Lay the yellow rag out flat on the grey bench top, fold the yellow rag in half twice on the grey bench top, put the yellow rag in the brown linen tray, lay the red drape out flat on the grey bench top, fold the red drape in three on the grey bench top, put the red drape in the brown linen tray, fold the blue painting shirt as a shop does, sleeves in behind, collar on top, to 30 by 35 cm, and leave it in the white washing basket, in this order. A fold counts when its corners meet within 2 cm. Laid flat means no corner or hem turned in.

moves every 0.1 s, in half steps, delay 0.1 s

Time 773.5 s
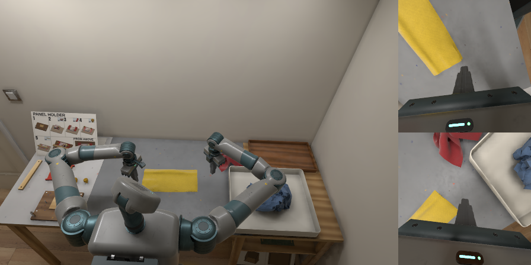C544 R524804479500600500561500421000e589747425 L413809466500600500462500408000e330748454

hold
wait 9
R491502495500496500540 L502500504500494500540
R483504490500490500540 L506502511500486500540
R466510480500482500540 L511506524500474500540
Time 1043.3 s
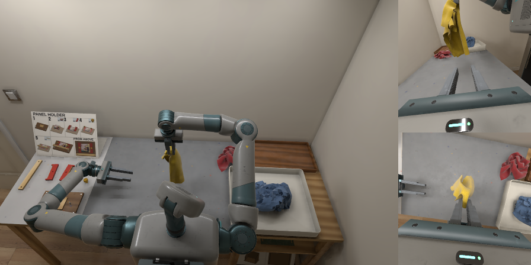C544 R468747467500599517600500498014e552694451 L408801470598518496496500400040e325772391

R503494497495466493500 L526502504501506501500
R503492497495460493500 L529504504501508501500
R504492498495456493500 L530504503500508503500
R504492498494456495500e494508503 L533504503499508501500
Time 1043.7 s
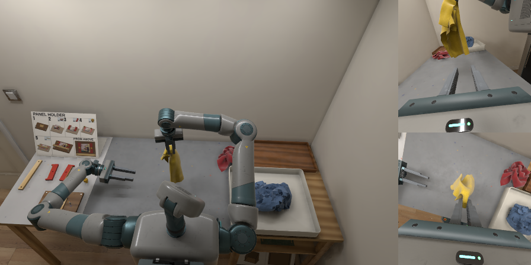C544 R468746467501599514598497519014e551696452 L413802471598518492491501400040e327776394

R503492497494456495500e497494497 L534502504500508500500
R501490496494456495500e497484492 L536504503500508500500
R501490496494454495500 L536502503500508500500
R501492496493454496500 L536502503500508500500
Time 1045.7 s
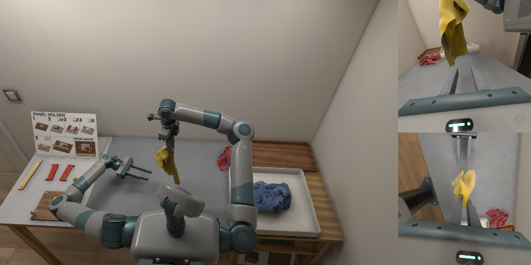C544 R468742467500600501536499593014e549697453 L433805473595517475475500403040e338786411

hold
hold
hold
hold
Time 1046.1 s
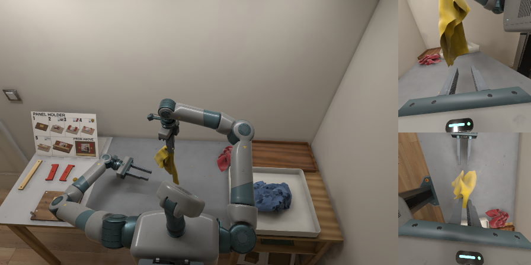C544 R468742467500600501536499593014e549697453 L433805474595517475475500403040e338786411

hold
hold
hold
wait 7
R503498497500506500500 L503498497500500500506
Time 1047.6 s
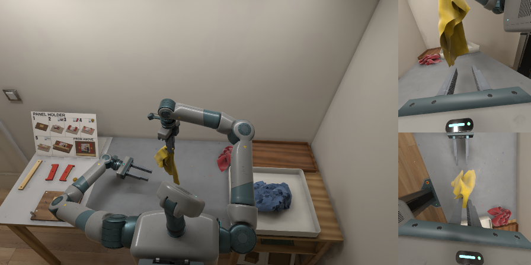C544 R468742467500600500544499590014e549696452 L433805473595517476475500403046e338786411

R503498500499544501500 L503496494501496501500
R504498498500546500500 L504496496500496500500
R504498496500546500500 L503496497500496500500
R503498494501546501500e501484493 L500496497500496500500
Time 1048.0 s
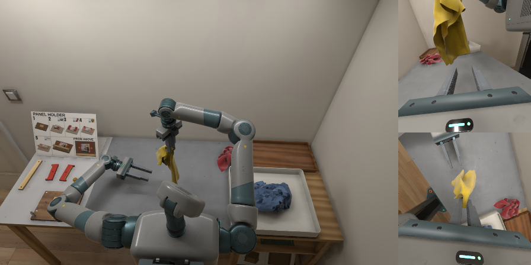C544 R468742467500600500567500574014e549694451 L433805473596518478478500402046e337785409

R501498496501546501500
R503498497501546501500 L501496496500496500500
R504500496500546500500 L503496497500496500500
R503500497499546501500 L503496497500496500500
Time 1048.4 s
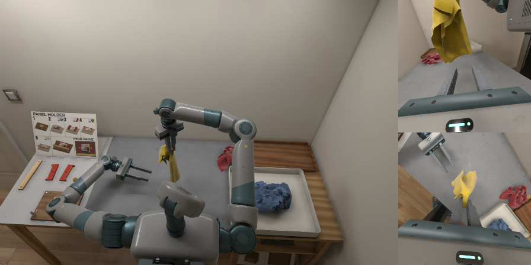C544 R468742467500600501582500557014e550692450 L433805473596518480480500402046e336785408

R503498497499546501500 L503498497501496501500
R503498497500546500500 L503498497501496501500
R503496497500546500500e497482489 L504496496500496500500
R503498497500546500500 L504496496500496500500
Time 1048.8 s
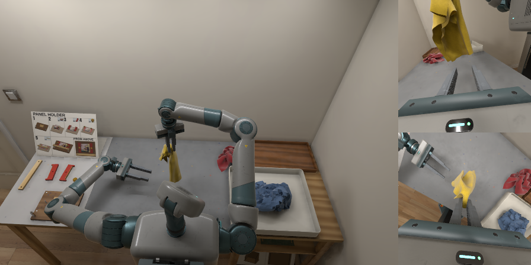C544 R468742467500600500595500530014e550689449 L433805473597518483482500402046e335784406

R501498499500546500500 L501496496500496500500
R501498499500546500500 L501496499500496500500
R501496499500546500500 L503496497500496500500
R501498499501546501500 L503494497500496500500
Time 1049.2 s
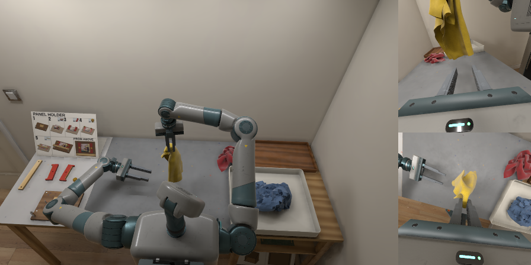C544 R468742467500600500600500504014e550687447 L433804473597518485484500401046e334784405

R501498499501546501500 L503494494
R503498497500546500500 L501494496500496500500
R503498497500546500500 L501496496500496500500
R503498497500546500500e495482490 L501498496500496500500
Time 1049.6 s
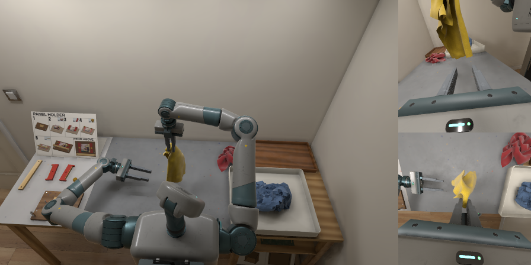C544 R468742467500600500598500481014e550685446 L434804472597518486486500401046e334783404

R503498497500546500500 L501498496500496500500
R503498497500546500500 L503498497501496501500
R503498497500546500500 L503496497501496501500
R501498499501546501500 L501496496500496500500
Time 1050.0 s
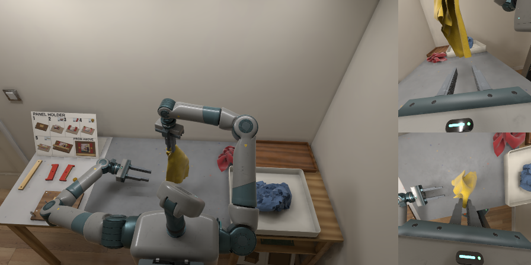C544 R468742467500600500589500454013e550681444 L434804472598518489489500401046e333783402

R503500497501546501500 L501496496500496500500
R503500497500546500500 L501496496501496499500
R503498497500546500500 L503494497501496499500
R501498496500546500500e492484488 L503494497500496500500
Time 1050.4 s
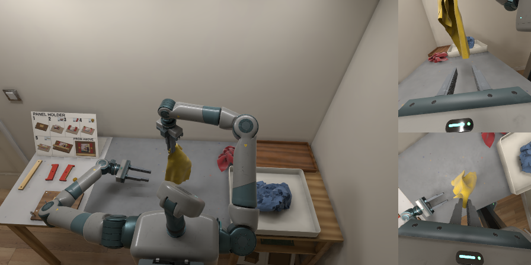C544 R468742467500600500574500432013e550679442 L433803472598518491491501400046e332782401

R501498496500546500500 L503496497500496500500
R504498496500546500500 L501496496500496500500
R503496497500546500500 L503496494500496500500
R503496497500546500495 L503496494500496500500
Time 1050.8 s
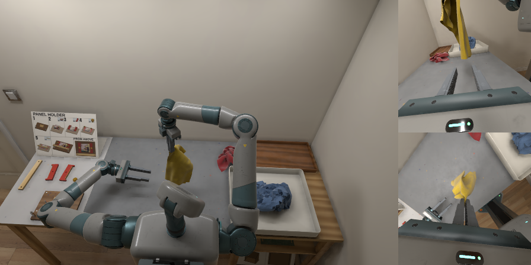C544 R468742467500600500556500417005e549677440 L433803471598518493493500400046e331782400

R501498499500544500500 L503496494500496500500
R501498499501536501500
R503498497500528500500 L501498499
R503498497
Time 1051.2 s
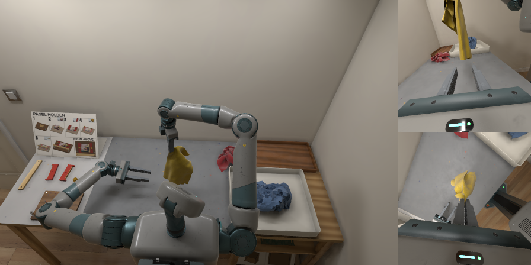C544 R468742467500600500534500406004e549674438 L434803471598518495495500400046e330781398

R503498497500508500500
hold
hold
hold
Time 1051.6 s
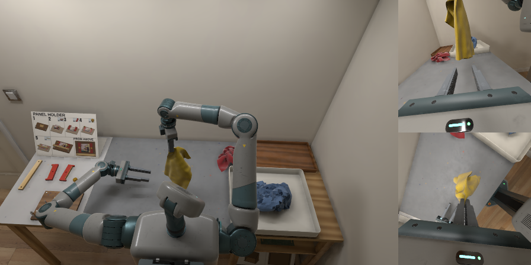C544 R468742467500600500531500405004e549674438 L434803471598518495495500400046e330781398

hold
hold
hold
hold
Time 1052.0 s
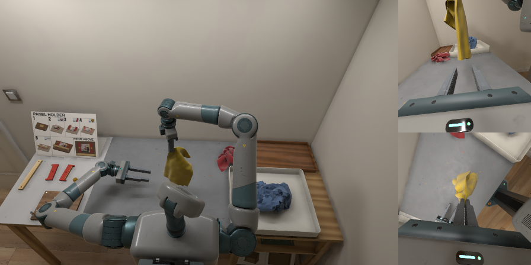C544 R468742467500600500531500405004e549674438 L434803471598518495495500400046e330781398

hold
hold
hold
hold
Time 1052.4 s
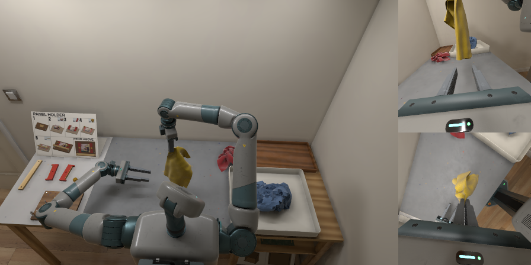C544 R468742467500600500531500405004e549674438 L434803471598518495495500400046e330781398

hold
hold
hold
hold
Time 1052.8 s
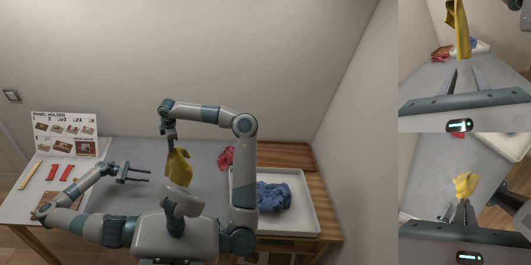C544 R468742467500600500531500405004e549674438 L434803471598518495495500400046e330781398

hold
hold
hold
hold
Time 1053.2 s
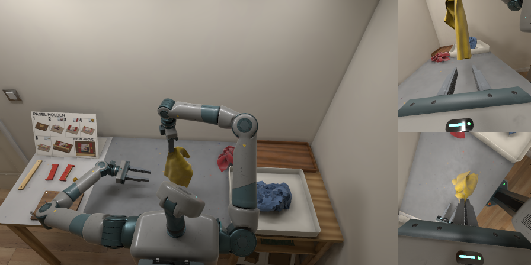C544 R468742467500600500531500405004e549674438 L434803471598518495495500400046e330781398

hold
hold
hold
hold
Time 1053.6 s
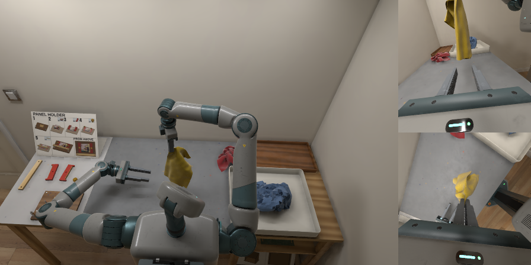C544 R468742467500600500531500405004e549674438 L434803471598518495495500400046e330781398

hold
hold
hold
L508494500
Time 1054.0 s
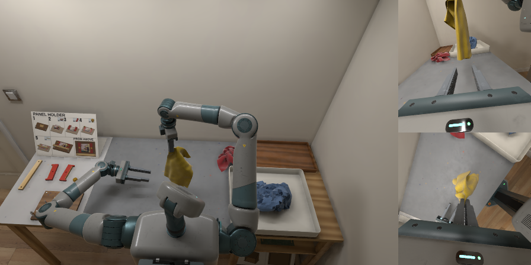C544 R468742467500600500531500405004e549674438 L434803471598518495495500400046e330781398

L516488503500502500500
L529482510500504500500
L539476517500506500500
L548474519500506500500
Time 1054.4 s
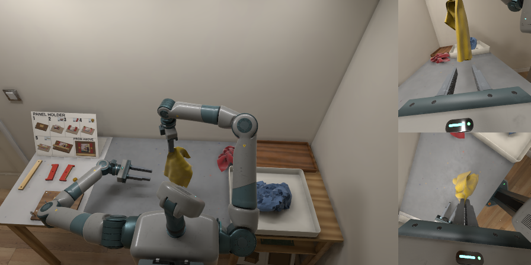C544 R468742467500600500531500405004e549674438 L437801473598518493493500400046e332782402

L552476517500506500500
L557482514500506500500
L561486510
L564494504
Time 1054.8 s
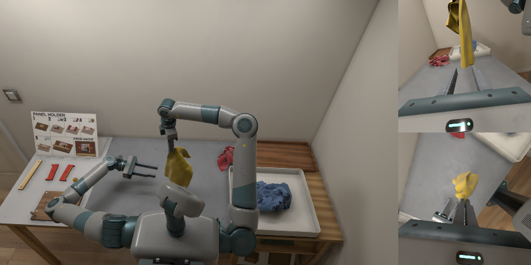C544 R468742467500600500531500405004e549674438 L446798476598517490490500401046e337785409

L565498497
L562502494e521514524
L558504493501500499500
L546506491
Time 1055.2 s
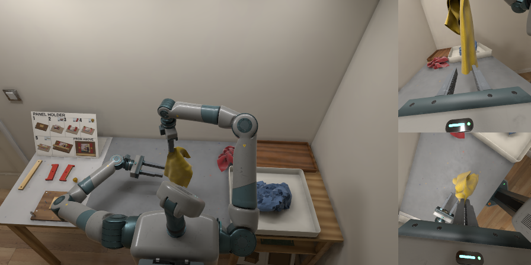C544 R468742467500600500531500405004e548674438 L455798475598517490489500401046e340787412

L534506493
L520502493
hold
hold
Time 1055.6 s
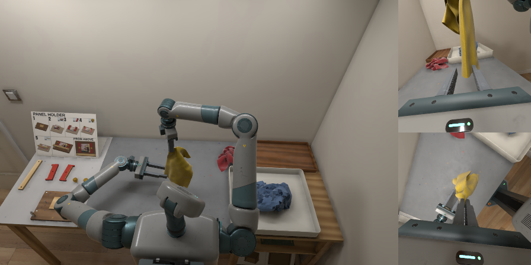C544 R468742467500600500531500405004e548674438 L460799475598517489489500401046e342789414

hold
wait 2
L503498497500500500460
L503498497500500500460
L503498497500500500460
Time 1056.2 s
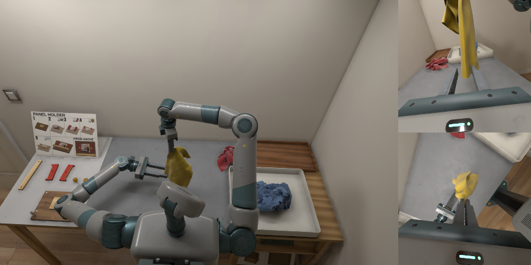C544 R468742467500600500531500405004e548674438 L460799474598517490489500401011e342789414

L501498499500500500495
hold
hold
hold
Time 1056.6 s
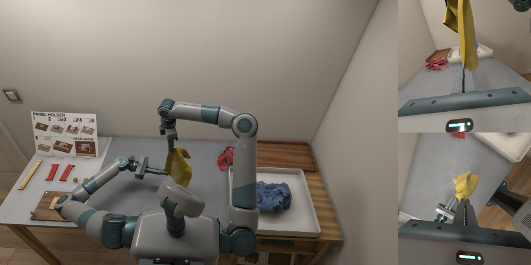C544 R468742467500600500531500405004e548674438 L460799474598517490489500401003e342789414

hold
hold
hold
hold
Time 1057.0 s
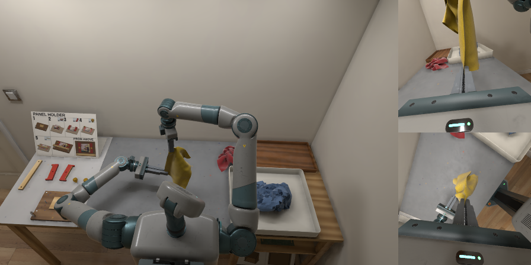C544 R468742467500600500531500405004e548674438 L460799474598517490489500401003e342789414

hold
hold
hold
hold
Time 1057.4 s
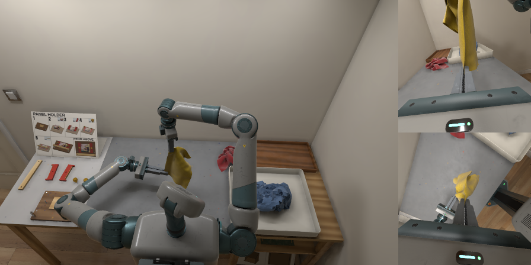C544 R468742467500600500531500405004e548674438 L460799474598517490489500401003e342789414

hold
hold
hold
hold
hold
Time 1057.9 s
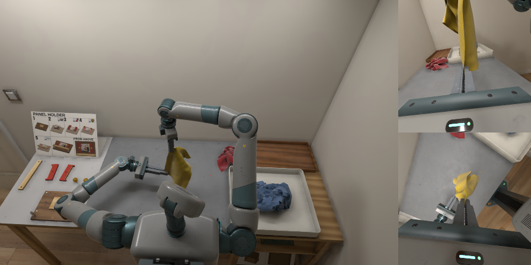C544 R468742467500600500531500405004e548674438 L460799474598517490489500401003e342789414

hold
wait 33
R503500497500508500500e497494497 L498496496500500506500
R506500497500514500500 L493492496500498508500
R510502495500526500500 L486484495502498515500
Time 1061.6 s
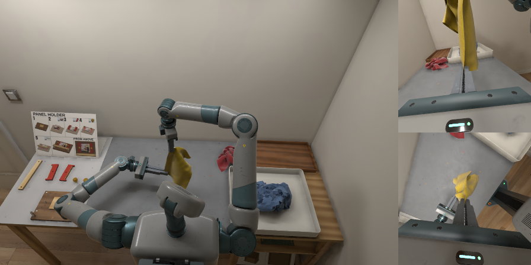C544 R468742467500600500529499404004e548674438 L460799474598518490489500401003e342789414

R513506495501536501500 L481480494502498521500
R515508495501542501500 L477476493504498525500
R518512495500546500500 L477476490503498527500
R518516495500546500500 L477476490503498530500
